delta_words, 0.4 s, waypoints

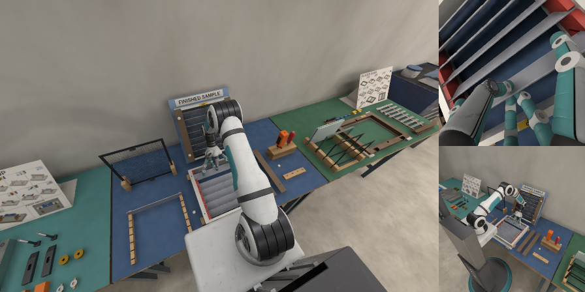R -17 866 546, 17 84 -52, -31 55 77, 0, tips 0 -8 146, 89 -29 145, 4 5 149, -7 6 146, -89 -29 145. Base. Camera 922, 0 77 64, 100 0 0

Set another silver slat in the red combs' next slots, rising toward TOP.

R right 1 down 3 near 2 tipaway 0t499505497i500500500m496492495r502497498l500500500 B500500500
